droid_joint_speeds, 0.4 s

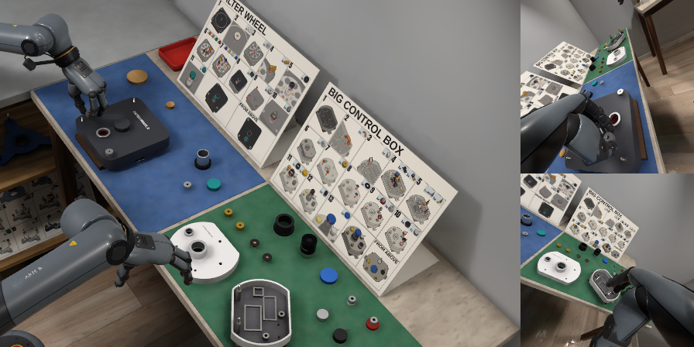R joints 76 120 -63 120 -78 60 -156, 465 -317 1073, 0 0 -100, 100 0 0, 96, tips 17 -13 122, 29 106 123, 6 107 125, -18 107 121. L joints -17 89 23 130 103 -59 -15, 457 307 954, 0 0 -100, -67 74 0, 14, tips 17 -31 123, 25 -60 125, 6 -61 124, -13 -41 61. Torso joints 579. Base. Camera 291 -1117 2180, 30 64 -71, 93 -35 8

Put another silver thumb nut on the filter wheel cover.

[0.00, 0.00, 0.00, 0.00, 0.00, 0.00, 0.00, 0.00, 0.000, 0.000, 0.000, 0.000, 0.000, 0.000, 0.000, 0.000, 0.000, 0.000, 0.000, 0.000, -0.19, -0.24, 0.23, -0.01, -0.01, -0.19, -0.21, 1.00, 0.002, -0.004, -0.001, 0.000, 0.000, 0.000, 0.000, 0.000, 0.000, 0.000, 0.000, -0.003, 0.000, 0.000, 0.000, 0.000]
